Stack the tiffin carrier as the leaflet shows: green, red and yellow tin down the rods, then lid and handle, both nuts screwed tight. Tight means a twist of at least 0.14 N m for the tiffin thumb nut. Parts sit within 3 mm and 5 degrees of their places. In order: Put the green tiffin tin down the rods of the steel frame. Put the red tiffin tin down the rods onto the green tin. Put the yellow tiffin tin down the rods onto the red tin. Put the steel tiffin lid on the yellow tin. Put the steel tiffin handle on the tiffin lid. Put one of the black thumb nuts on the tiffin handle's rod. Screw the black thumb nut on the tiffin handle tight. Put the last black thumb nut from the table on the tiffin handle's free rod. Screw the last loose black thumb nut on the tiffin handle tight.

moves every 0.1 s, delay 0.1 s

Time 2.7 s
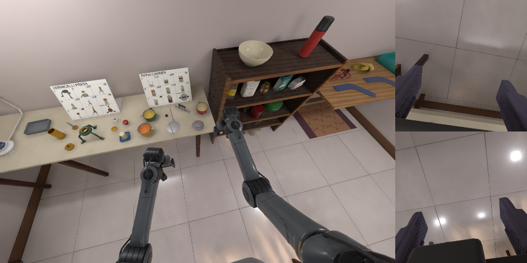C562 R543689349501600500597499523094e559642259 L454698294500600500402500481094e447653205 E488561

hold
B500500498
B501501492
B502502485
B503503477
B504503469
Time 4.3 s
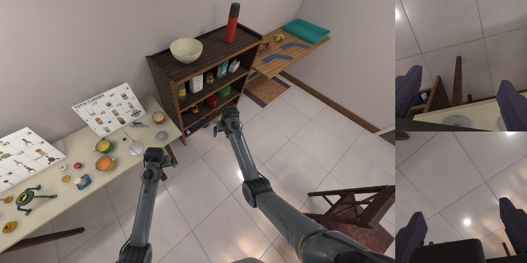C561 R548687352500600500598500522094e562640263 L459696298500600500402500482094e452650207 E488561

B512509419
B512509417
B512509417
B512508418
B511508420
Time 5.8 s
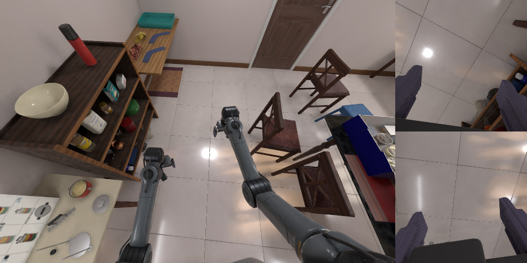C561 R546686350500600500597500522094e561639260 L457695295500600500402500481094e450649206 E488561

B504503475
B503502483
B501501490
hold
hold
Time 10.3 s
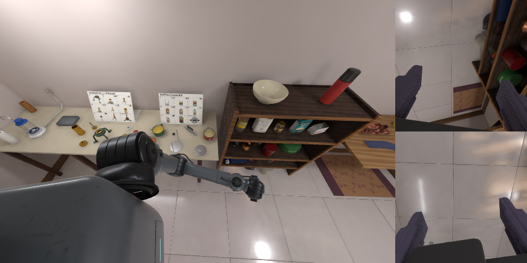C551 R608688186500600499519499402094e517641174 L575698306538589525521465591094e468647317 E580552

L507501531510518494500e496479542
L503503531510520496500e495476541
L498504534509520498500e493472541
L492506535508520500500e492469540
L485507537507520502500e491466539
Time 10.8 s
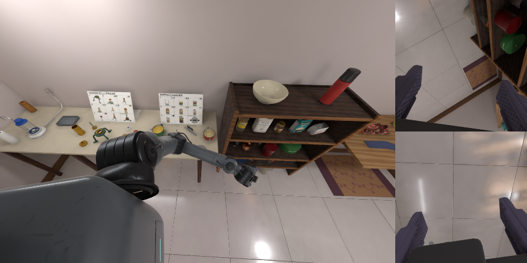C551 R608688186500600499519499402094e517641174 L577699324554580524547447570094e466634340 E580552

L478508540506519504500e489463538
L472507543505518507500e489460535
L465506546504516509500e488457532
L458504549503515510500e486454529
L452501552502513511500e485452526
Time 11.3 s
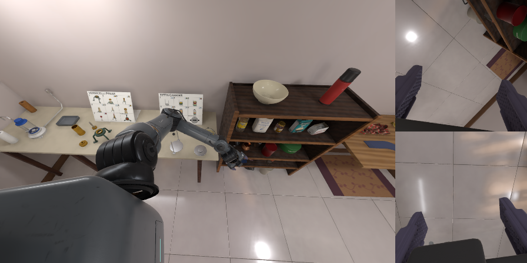C551 R608688186500600499519499402094e517641174 L562703347551585514573448544094e460613360 E580552

L447497554501510513500e484452522
L443492554500507513500e483453517
L439488553499504513500e481452513
L435483552498501513500e481450510
L433478550497499513500
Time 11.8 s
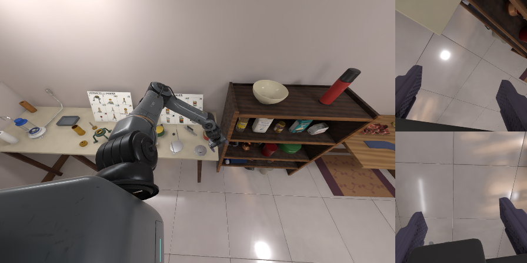C551 R608688186500600500519499402094e517641174 L531700376532594508589467532094e450586371 E580552

L431473547497496513500
L432471543497494511500
L435468540497491509500e480460496
L438466537497488507500e479463493
L440465533498487506500e480465491
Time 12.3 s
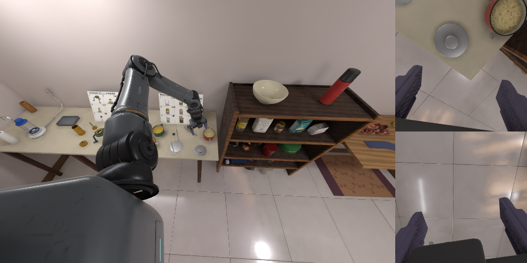C551 R608688186500600500519500402094e517641174 L493683401512599505589487544094e439561372 E580552

L441466527498488506500e481467489
L446465522498488504500e482470488
L450467517498488503500
L454469513498489503500
L458471509498489502500
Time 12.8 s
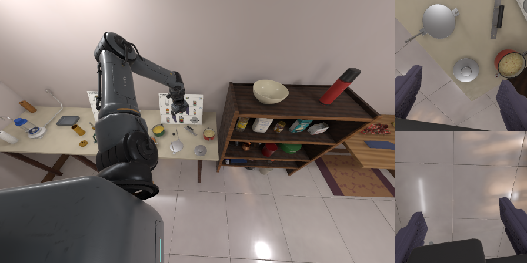C551 R608688186500600500519500402094e517641174 L463664413503600503577496564094e428542366 E580552

L462474506498490501500
L467477504498491501500
L473480503499492501500
L478484501499494501500
L483488500499495501500
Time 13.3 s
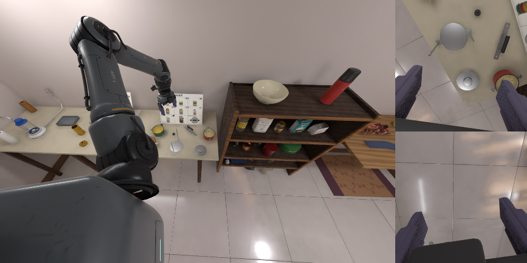C551 R608688186500600500519499402094e517641174 L444651416500600501565499576094e422532359 E580552

L488491500499497500500
L493495500500498500500
L498498500500499500500
hold
hold
hold
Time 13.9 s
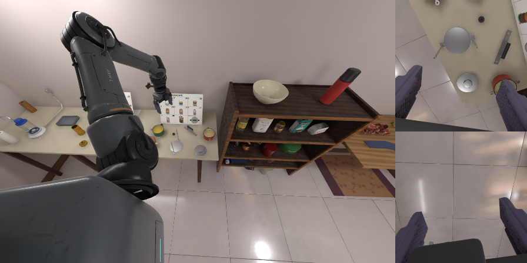C551 R608688186500600499519499402094e517641174 L440648416500600500561500579094e420530357 E580552

R500501500 L500501500
R500505500e500504500 L500505500e499505500
R500510500e500510500 L500510500e499511500
R500515500e500516500 L500515500e499516500
R500519500e500519500 L500520500e500519500
R500524500e500521500 L500524500e500522501
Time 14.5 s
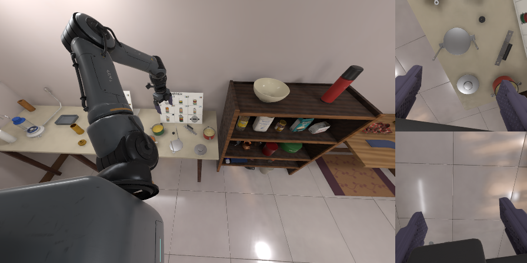C552 R611696182500600499518499402094e520648171 L445656414500600500562500579094e424537355 E580552

R500526500e499521500 L499526500e500524502
R500523500e499521500 L499524500e500522501
R500520500e500520500 L500520500e500520500
R500518500e500520500 L500518500e500519499
R500519500e500520500 L500519500e500519499
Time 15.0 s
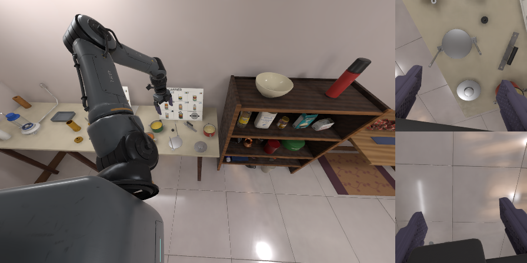C553 R613698182500600499519499402094e522648170 L444658412500600500561500579094e424538353 E580552

R500521500e500520500 L500521500e500520500
R500520500e500520500 L500520500e500520500
R500520500e500520500 L500519500e500520500
R500520500e500520500 L500520500e500520500
R500519500e500520500 L500519500e500520500
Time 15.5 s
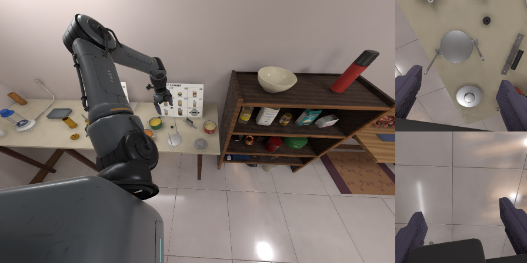C552 R614694184500600499518499402094e523644172 L447654414500600500562500579094e427534356 E580552

R500519500e500520500 L500519500e500520500
R500519500e500520500 L500519500e500519500
R500520500e500520500 L500521500e500520500
R500520500e500520500 L500520500e500520500
R500520500e500520500 L500520500e500520500
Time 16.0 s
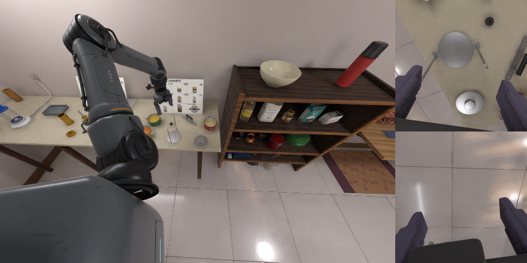C552 R619693187500600499519499402094e528644175 L450654416500600500561500579094e430534358 E580552

R500520500e500520500 L500519500e500520500
R500519500e500520500 L500518500e500519499
R500515500e501520500 L500515500e500517498
R500509500e501515500 L500510500e500512498
Re500507500 Le500506499
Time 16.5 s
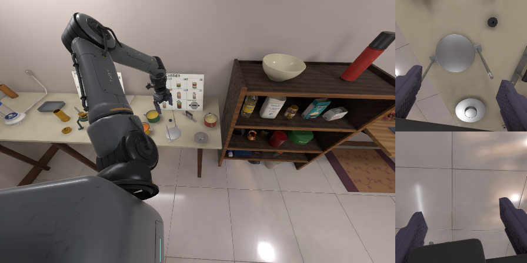C552 R618696188500600499520499402094e527648174 L446656415500600500560500580094e427537356 E580552

hold
R500501500
hold
R500501500 L500501500
B499500500
B492502500
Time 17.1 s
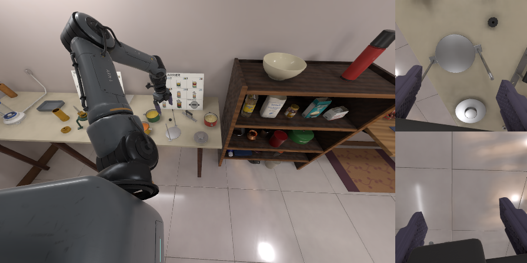C552 R614691183500600499518499402094e523645171 L446652413500600500561500579094e426533354 E580552

B478505500
B464508500
B458509500
B462508500
B476505500
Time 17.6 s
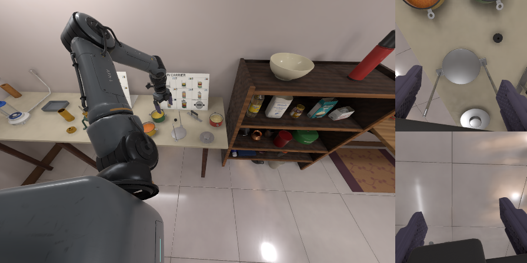C552 R612692182500600499518500402094e521645170 L444652412500600500561501579094e424534353 E580552

hold
hold
hold
hold
hold
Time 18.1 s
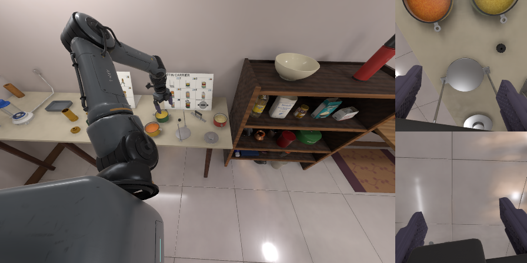C552 R620691185500600499519499402094e529644172 L452651414500600500561500579094e431533355 E580552

hold
hold
L497499505500498500500
L493500510500495500500
L490507513500491500500
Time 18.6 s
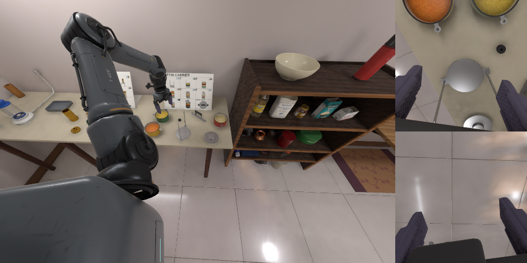C552 R620691185500600499519499402094e529644172 L451651415500600500560500580094e431533356 E580552

L490515514500488500500
L491520513500485500500
L491520512500483500460
L491519511501483500460
L492519511501483500460
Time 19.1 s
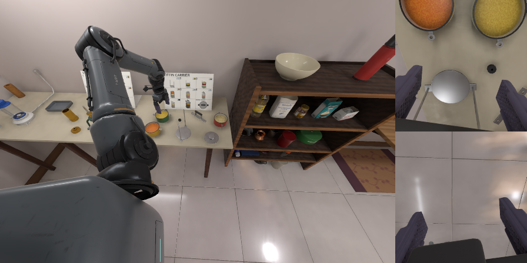C552 R620691185500600499519499402094e529644172 L446659422500600499539501592094e432542360 E580552

L494519509500483500460
L494518508500483500460
L494518508500482501461
L494519508500482501500
L494519508500483500500
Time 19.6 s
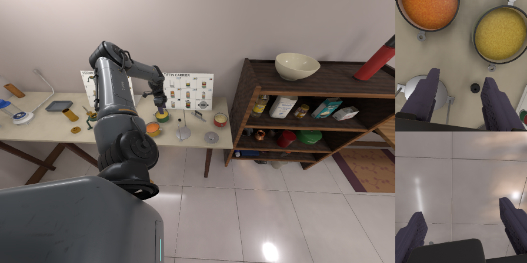C552 R620691185500600499519499402094e529644172 L442669427500600499507501600047e434552364 E580552

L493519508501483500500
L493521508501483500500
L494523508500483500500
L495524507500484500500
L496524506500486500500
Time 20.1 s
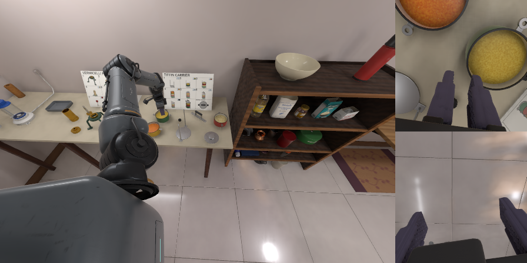C552 R620692182500600499519499402094e529646170 L439682429500600499474501596021e438565365 E580552

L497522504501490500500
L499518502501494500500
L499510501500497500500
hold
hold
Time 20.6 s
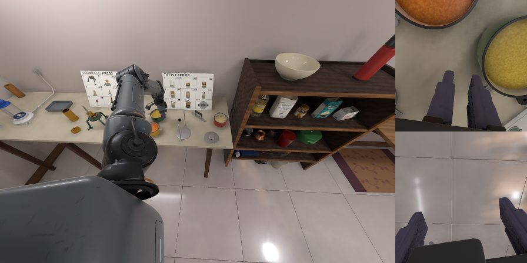C552 R620691185500600499519499402094e529644172 L438691433501600499458501591021e443572369 E580552

hold
L494496500
L488493500
L478494501
L473498502
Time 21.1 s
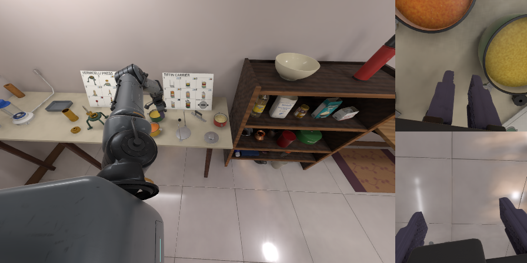C552 R620691185500600499519499402094e529644172 L435689433501600500458501591021e441570369 E580552

L476502502
L484505501
L492504501
hold
hold
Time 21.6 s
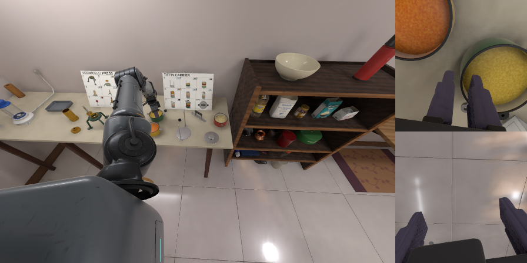C552 R620691185500600499519499402094e529644172 L424690434501600499458501591021e440573369 E580552

hold
L500504505502500501500e509502503
L501508504e519507506
L502505505501501500500e519512504
L502503505501501500500e514516502
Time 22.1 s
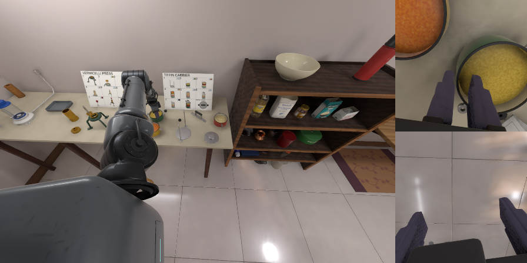C552 R621693183500600499519499402094e529646170 L425694433499600501458499591021e445576367 E580552

L501505500500500499500e510518500
L499508491498499499500e503518499
L499507492e500514499
L498506495e499512499
L499506497e498510499
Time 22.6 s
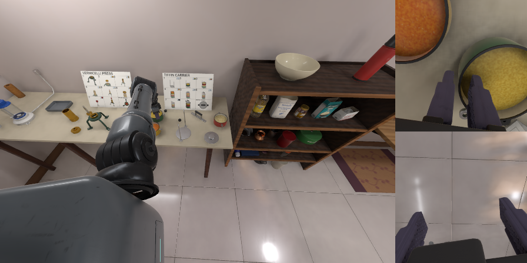C552 R620691185500600499519499402094e529644172 L425695434500600500458500591021e449583370 E580552

L500505500e497508499
L500507500e497510498
L500506500e497508499
Le498503500
hold
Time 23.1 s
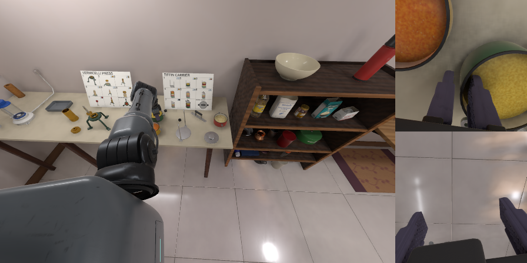C552 R620691185500600499519499402094e529644173 L424698434500600500458500591021e448588369 E580552

L500500500500500500479
hold
hold
hold
hold
hold
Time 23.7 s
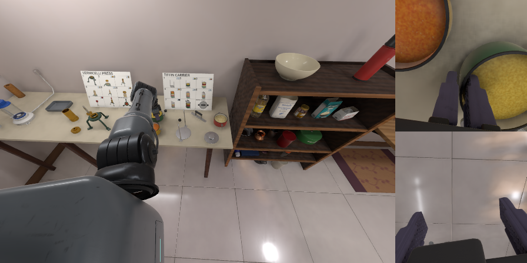C552 R620691185500600499519499402094e529644172 L424698434500600500458500591007e448588369 E580552

L500500500
L501497501
L501493501e502488504
L500486504e502474505
L497482503e498465504
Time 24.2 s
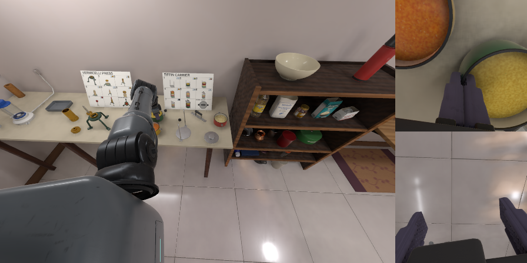C552 R620691184500600499519499402094e529644173 L425696434500600500458501591005e448586369 E580552

L497481501e494466502
L499487499e495478501
Re500500500 Le497492500
hold
hold
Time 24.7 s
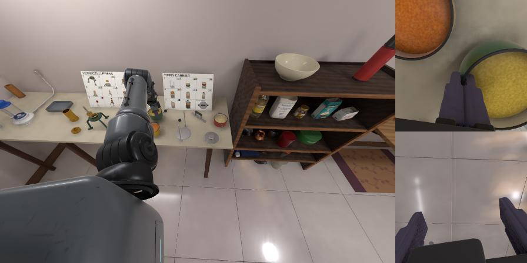C552 R620692185500600499519499402094e529644173 L425691433500600499458501591005e447573370 E580552

hold
hold
L499499502
L499499503
hold
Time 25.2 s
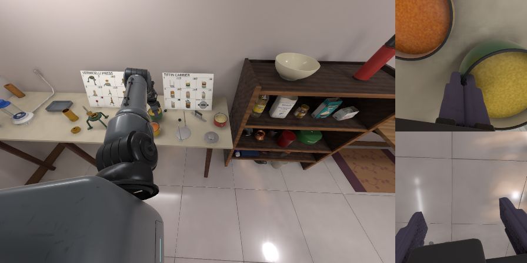C552 R620691185500600499519499402094e529644173 L425690434500600500458500591005e446573370 E580552

hold
hold
L499492499501502500500
L499483496501504500500
L501477492501509500500
L505477488500514500500
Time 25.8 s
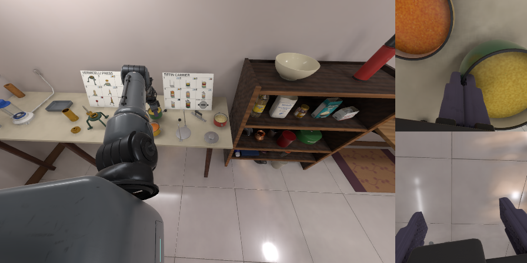C552 R620691185500600499519499402094e529644173 L424687433500600500461500592005e445568370 E580552

L508479484500517501500
L509481483500518501500
L508482484500519500500
L508483486500519500500
L509483487500519500500
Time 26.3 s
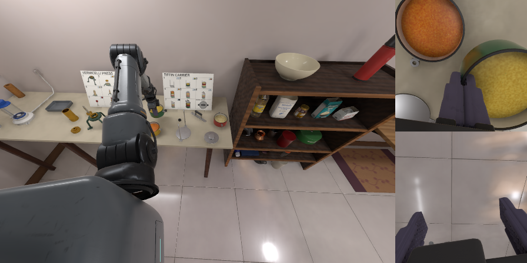C552 R620691185500600499519499402094e529644173 L428676425500600500492500600005e446550368 E580552

L510484488500519500500
L509485489500519500500
L509486489500519500500
L509487489501518500500
L510487490501518500500
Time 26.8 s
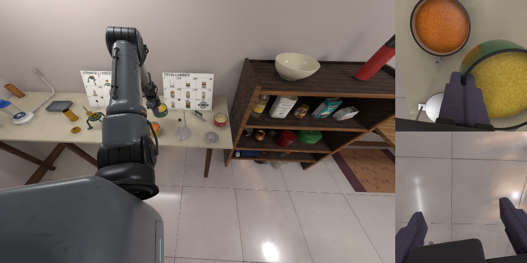C552 R620691185500600499519499402094e529644172 L433668418500600499528501596005e451539365 E580552

L511487490500519500500
L513487490500519500500
L514487490500519500500
L514487491500519500500
L515488491500519500500
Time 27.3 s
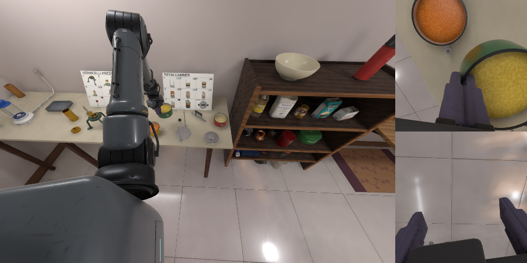C552 R620691185500600499519499402094e529644172 L439662412499600500560501580005e457531362 E580552

L515488490500518499500
L517488491500518499500
L519488492501519500500
L522489492501519500500
L525490493500518499500
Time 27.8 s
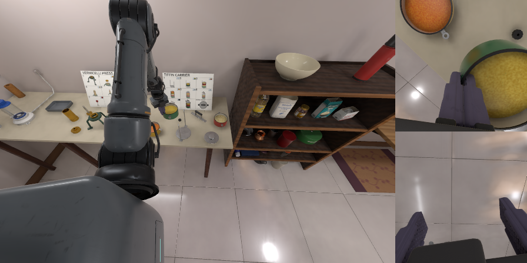C552 R620693182500600499519499402094e529646170 L449657405499600500585501553005e466525355 E580552

L527494494500517499500e518495495
L527499495500514500500
L520507497500508499500
L511513498
L503510499
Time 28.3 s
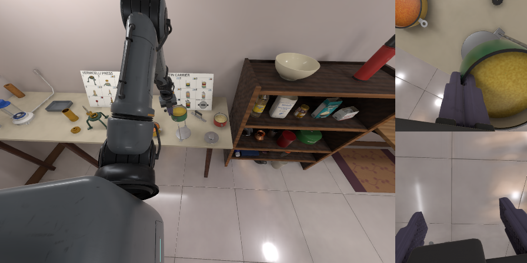C552 R620691185500600499519499402094e529644172 L462655405499600500596501528005e474521356 E580552

hold
hold
hold
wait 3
L501499500
hold
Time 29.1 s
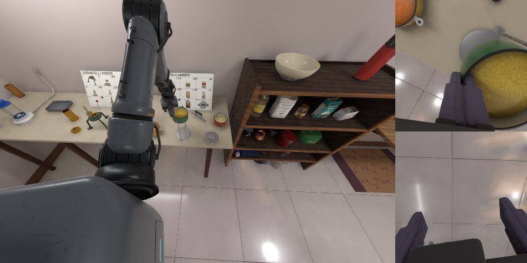C552 R620691185500600499519499402094e529644173 L463657404500600500596500528005e473523357 E580552

hold
hold
L502502498
L503506496
L503507496
L503505497
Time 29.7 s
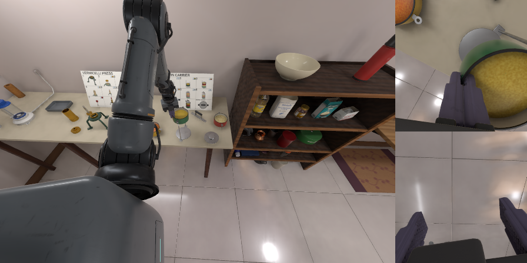C552 R620691185500600499519499402094e529644172 L464659403500600500596500528005e474523357 E580552

L503503499
L503503500
L501504501
L500504501
hold
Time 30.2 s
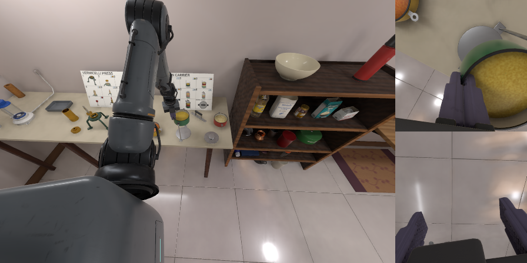C552 R620691185500600499519499402094e529644172 L465662402500600500596500528005e474525358 E580552

hold
hold
L500503500
L500506500
L500506499
L501503499
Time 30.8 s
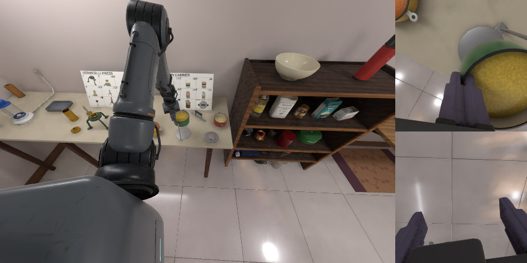C552 R620691185500600499519499402094e529644172 L465664402500600500596500528005e473527359 E580552

L500501500
L499501501
L500501502
hold
L502499501
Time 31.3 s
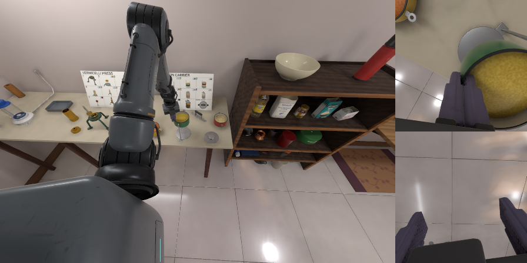C552 R620691185500600499519499402094e529644173 L465666402500600500596500528005e473528360 E580552

L502500499
L501500498
L500499498
L499499499
L499500501
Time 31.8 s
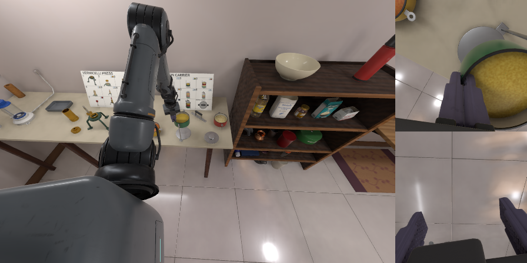C552 R620692182500600499519499402094e529646170 L465668400500600500596500528005e473529358 E580552

L500502501
L501503501
hold
hold
hold
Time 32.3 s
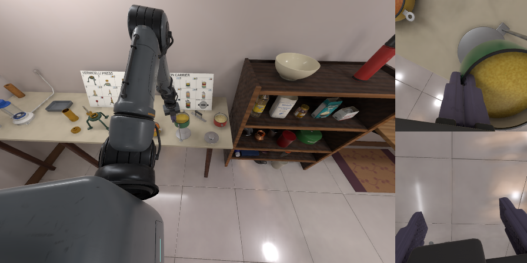C552 R620691185500600499519499402094e529644172 L465667402500600500596500528005e473529361 E580552

L500512500
L500525500
L500530500e498525512
L501529501
L500529501
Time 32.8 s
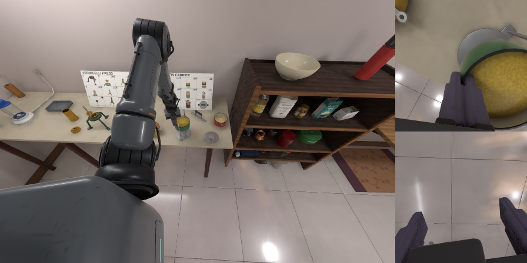C552 R620692182500600499519499402094e529646170 L465680400500600499596501528005e472538362 E580552

L500528500
L500529500
L500528501
L500520501
L500511501
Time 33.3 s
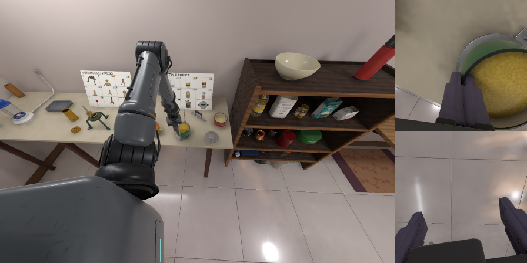C552 R620691185500600499519499402094e529644172 L465694402500600499596500528005e467550370 E580552

L500505501
L501503501
hold
L500501500
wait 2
L500502500500500500515
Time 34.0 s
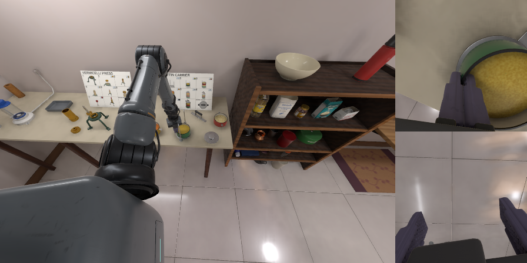C552 R620691185500600499519499402094e529644172 L465697402500600500596500528005e466554370 E580552

L500502500500500500514
hold
hold
hold
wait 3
L501492500
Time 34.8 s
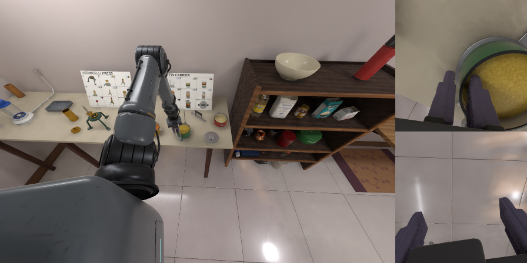C552 R620692183500600499519499402094e529646170 L465698400500600500596500528019e466555368 E580552

L502482500
L506472502500499500500
L511466503e514471491
L520464506499498500500e516470489
L529464508499497501505
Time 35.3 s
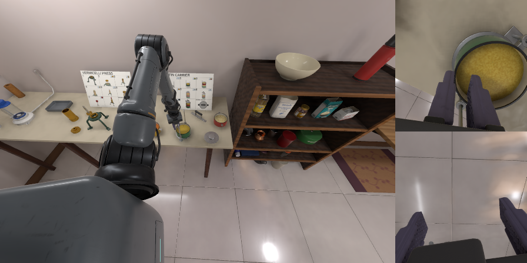C552 R620691185500600499519499402094e529644172 L467686403500600500596500528019e470544368 E580552

L535465510500497500500
L536467511500496500500
L536469511500496500500
L537469513500496500497
L539470513499495500500
